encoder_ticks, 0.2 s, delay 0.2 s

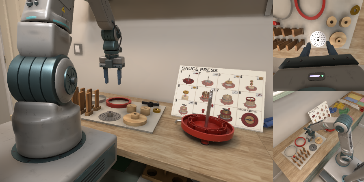R joints -22 14 -13 121 5 37 -5, 483 83 189, 13 3 -99, 19 -98 0, 54. Torso joints 580. Base. Camera -193 -337 344, 89 38 -24, 41 -91 4
1794,2206,1905,3428,2107,2474,1996,54,580,0,0,2048

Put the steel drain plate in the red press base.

1930,2250,2062,3608,2207,2060,1875,58,580,0,0,2048
